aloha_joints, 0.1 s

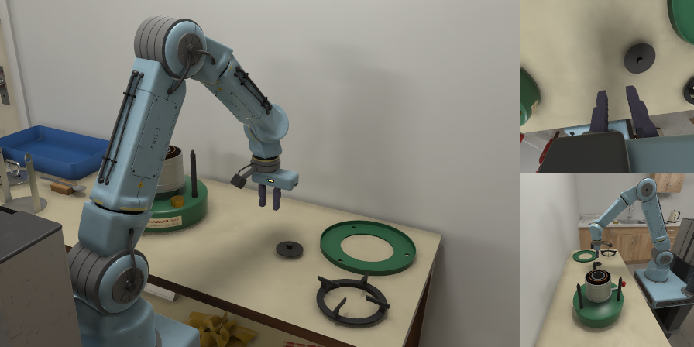R joints 10 21 -3 114 -12 52 -27, 487 -97 117, 0 0 -100, -2 -100 0, 25. Torso joints 455. Camera -472 -569 668, 81 41 -41, 46 -89 1
[0.177, 0.367, -0.057, 1.991, -0.213, 0.912, -0.467, 0.34, 0.455]

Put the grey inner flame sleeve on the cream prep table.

[0.088, 0.309, -0.045, 1.956, -0.257, 1.024, -0.387, 0.27, 0.455]
